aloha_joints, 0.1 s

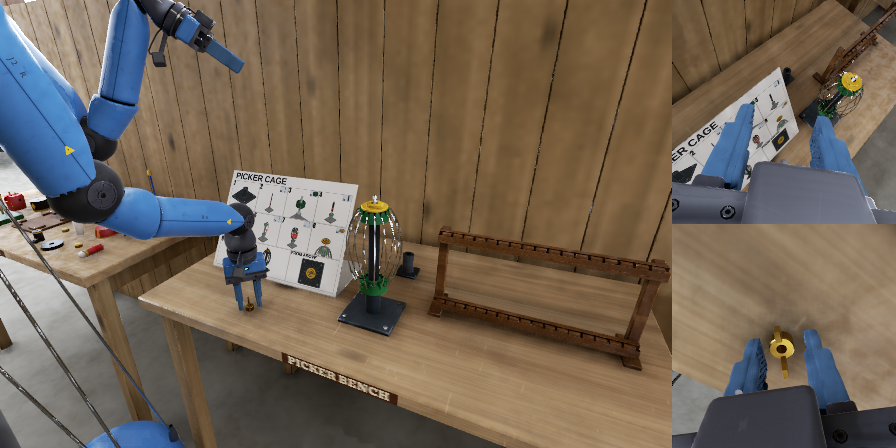R joints -20 11 58 0 -68 -50, 447 -85 773, 0 0 -100, 94 -35 0, 34. L joints -24 22 136 4 -106 -2, 529 3 1315, 69 -38 -61, -47 -88 0, 49. Torso joints 831. Base. Camera 149 -827 1309, 56 72 -40, 78 -62 -3
[-0.413, 0.378, 2.380, 0.067, -1.850, -0.027, 0.52, -0.345, 0.194, 1.004, -0.003, -1.195, -0.867, 0.36, 0.831, 0.000, 0.000, 0.000]

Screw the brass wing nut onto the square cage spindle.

[-0.413, 0.379, 2.380, 0.067, -1.850, -0.027, 0.52, -0.346, 0.198, 0.988, -0.003, -1.182, -0.866, 0.36, 0.831, 0.000, 0.000, 0.000]
